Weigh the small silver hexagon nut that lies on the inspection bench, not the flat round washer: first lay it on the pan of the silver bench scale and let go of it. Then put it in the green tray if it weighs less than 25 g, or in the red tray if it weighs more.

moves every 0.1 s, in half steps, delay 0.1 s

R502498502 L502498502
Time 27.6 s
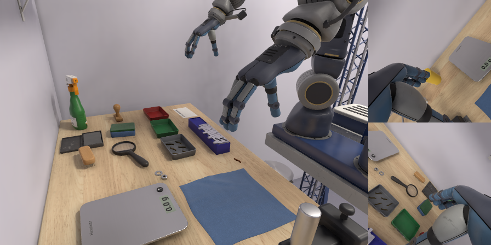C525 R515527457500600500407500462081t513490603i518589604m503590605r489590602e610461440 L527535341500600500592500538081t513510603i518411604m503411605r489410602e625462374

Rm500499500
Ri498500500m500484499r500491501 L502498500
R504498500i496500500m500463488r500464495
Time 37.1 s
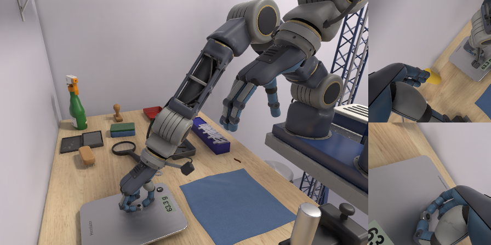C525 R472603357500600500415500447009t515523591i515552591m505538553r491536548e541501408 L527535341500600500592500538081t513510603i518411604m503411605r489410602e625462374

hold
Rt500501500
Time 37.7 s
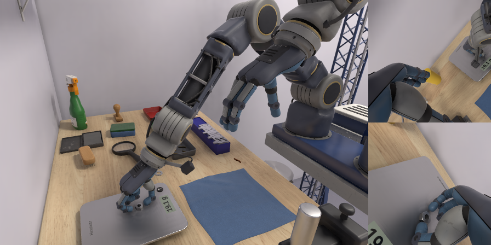C525 R472601357500600500415500447016t514520590i514560591m505537557r492534550e541500408 L527535341500600500592500538081t513510603i518411604m503411605r489410602e625462374

R502460502m500500504e501484528
R500460500r500500502e499486528
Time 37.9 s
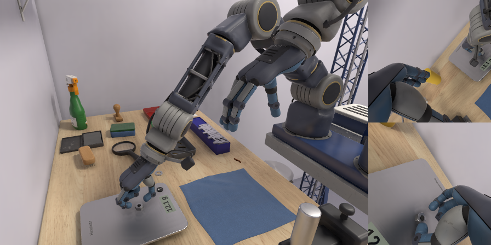C525 R472598357500600500415500447016t514519590i514560592m505536560r492534554e542499410 L527535341500600500592500538081t513510603i518411604m503411605r489410602e625462374

R502470500m500500502
R502484500r500500501
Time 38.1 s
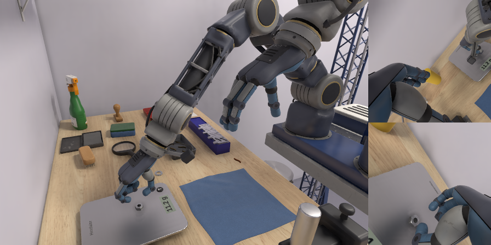C525 R472594357500600500415500447016t514519590i514560592m505536562r492534555e542497413 L527535341500600500592500538081t513510603i518411604m503411605r489410602e625462374

hold
hold
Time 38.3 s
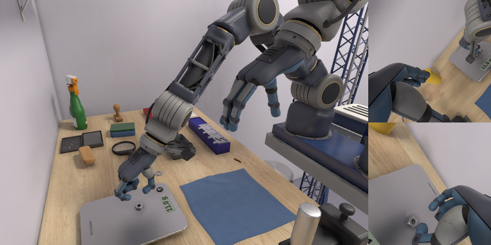C525 R472593357500600500415500447016t514519590i514560592m505536562r492534555e542496414 L527535341500600500592500538081t513510603i518411604m503411605r489410602e625462374

R502498502
R502500502
R502508502
R504522500
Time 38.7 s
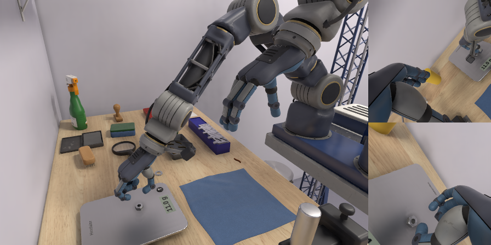C525 R472593357500600500415500447016t514519590i514560592m505536562r492534555e542496414 L527535341500600500592500538081t513510603i518411604m503411605r489410602e625462374

R504532500
R502536500t500505500i500495500
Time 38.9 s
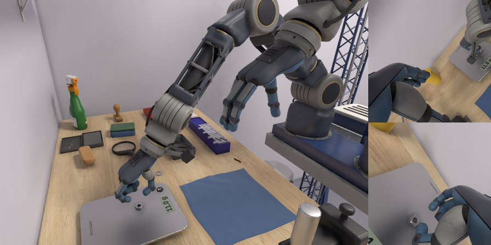C525 R472597357500600500415500447016t514519590i514560592m505536562r492534555e541498411 L527535341500600500592500538081t513510603i518411604m503411605r489410602e625462374

R502530502
R502520500i501495500
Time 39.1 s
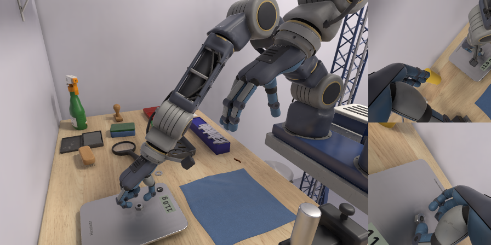C525 R472600357500600500415500447015t514520590i514559592m505536562r492534555e541499410 L527535341500600500592500538081t513510603i518411604m503411605r489410602e625462374

Rt501502500i501495500
Ri501495500
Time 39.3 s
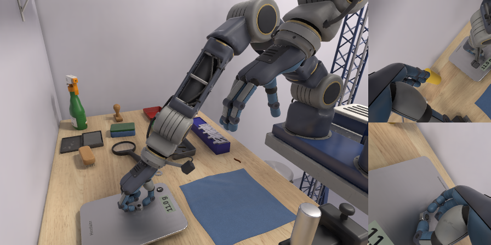C525 R472602357500600500415500447010t514524590i514555592m505536562r492534555e541500408 L527535341500600500592500538081t513510603i518411604m503411605r489410602e625462374

R502498502t500502500i500495500
Rt500503500i500495500
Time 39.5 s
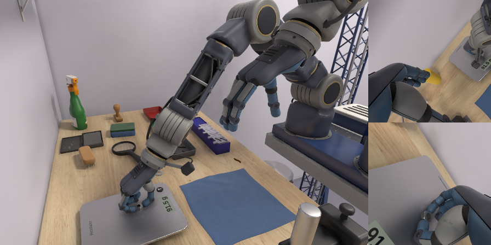C525 R472603357500600500415500447007t515525591i515552592m505536562r492534555e541500408 L527535341500600500592500538081t513510603i518411604m503411605r489410602e625461374

Rt500500499i500499499
Rt500502498i500497498m500500498r500500498
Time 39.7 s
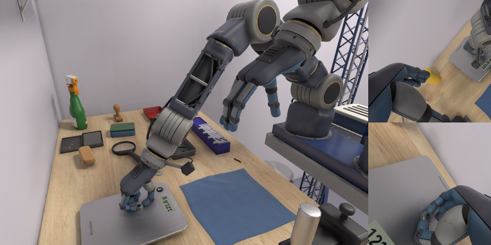C525 R472602357500600500415500447006t514525591i515550592m505536562r492534555e541500408 L527535341500600500592500538081t513510603i518411604m503411605r489410602e625461374

Rt500505497i501495497m500500497
Rr500500497
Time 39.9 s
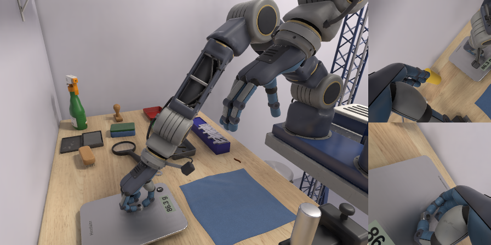C525 R472603357500600500415500447006t514525590i515550591m505536561r492534554e541500408 L527535341500600500592500538081t513510603i518411604m503411605r489410602e625462374

R502498500t501506498i501494497m500500497
Rr500500498
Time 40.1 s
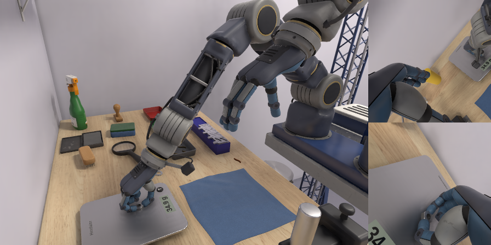C525 R472603357500600500415500447005t514525590i515550591m505537560r492534553e541500408 L527535341500600500592500538081t513510603i518411604m503411605r489410602e625462374

Rm500500497r500500498
Rr500500498
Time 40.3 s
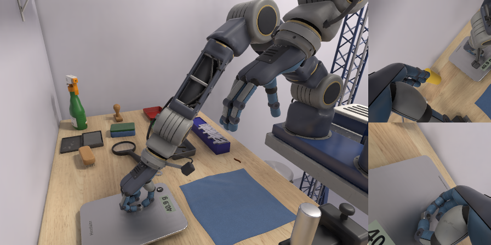C525 R472603357500600500415500447005t515525590i515550591m505537558r492534552e541500408 L527535341500600500592500538081t513510603i518411604m503411605r489410602e625462374

R502496502
R502490502m500500498r500501498
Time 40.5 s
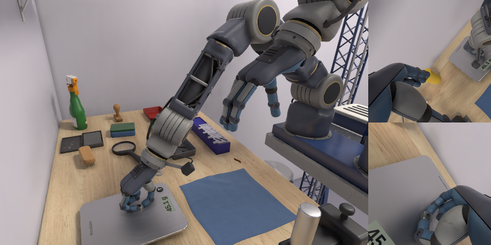C525 R472603357500600500415500447005t515525590i515550591m505537556r492534551e541500408 L527535341500600500592500538081t513510603i518411604m503411605r489410602e625462374

R502482500
R502476500
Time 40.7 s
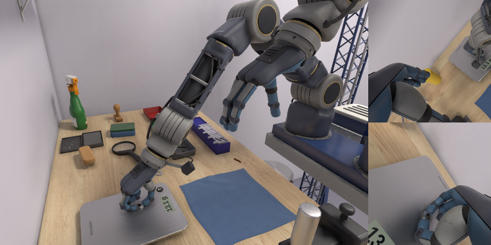C525 R472602357500600500415500447005t515525590i515550591m505537556r492534550e541500408 L527535341500600500592500538081t513510603i518411604m503411605r489410602e625462374

R502472502m500501498r500501498
R502468502
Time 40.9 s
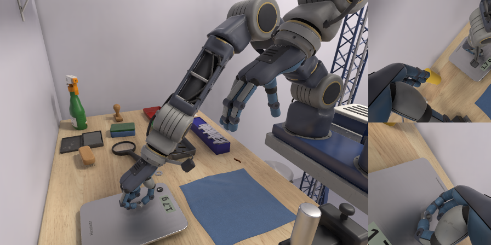C525 R472600357500600500415500447005t515525590i515550591m505537555r492535549e541499410 L527535341500600500592500538081t513510603i518411604m503411605r489410602e625462374

R502468500
R500474500
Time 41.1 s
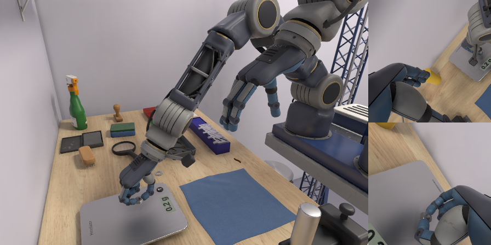C525 R472596357500600500415500447006t515525590i515550591m505537553r491535547e542497411 L527535341500600500592500538081t513510603i518411604m503411605r489410602e625462374

R500482502
R502490502
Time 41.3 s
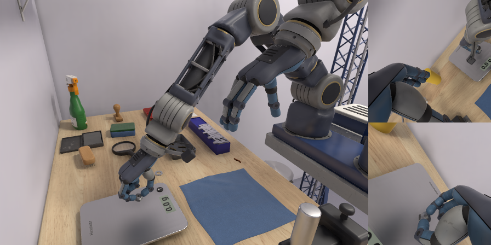C525 R472594357500600500415500447006t515525590i515550591m505538553r491535547e542496413 L527535341500600500592500538081t513510603i518411604m503411605r489410602e625462374

hold
hold
